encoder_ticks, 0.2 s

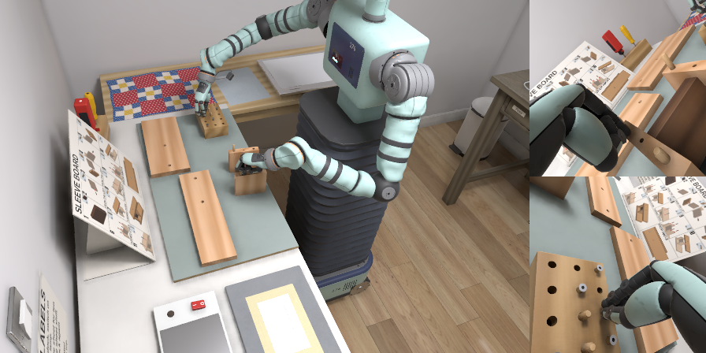R joints 25 56 -33 98 85 -61 1, 463 -266 937, 0 0 -100, 72 70 0, 0, tips 14 34 105, 20 41 105, 6 47 106. L joints 7 20 -17 118 47 -69 20, 436 116 971, 24 -24 -94, -83 45 -33, 0, tips 17 -37 68, 15 -40 104, 5 -37 63. Torso joints 367. Base. Camera 746 980 1867, -29 -65 -70, -93 36 5
2333,2690,1672,3167,3021,1356,2059,0,14,34,105,20,41,105,6,47,106,2128,2281,1850,3390,2583,1267,2277,0,17,-37,68,15,-40,104,5,-37,63,367,0,0,2048

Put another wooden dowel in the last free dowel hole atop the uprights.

2343,2701,1674,3180,3032,1343,2077,0,13,40,102,20,40,105,5,41,104,2128,2279,1847,3379,2580,1272,2273,0,17,-37,68,15,-41,104,5,-37,63,367,0,0,2048
